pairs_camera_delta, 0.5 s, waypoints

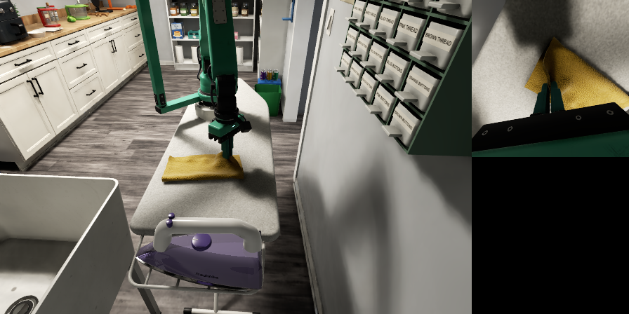R -26 -10 806, 0 81 59, -62 46 -63, 5. Camera 1389, 0 -81 -59

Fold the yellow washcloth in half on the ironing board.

position x=+4 y=+0 z=+17 rotation rx=+0.0 ry=+2.5 rz=+1.8 grip=-1
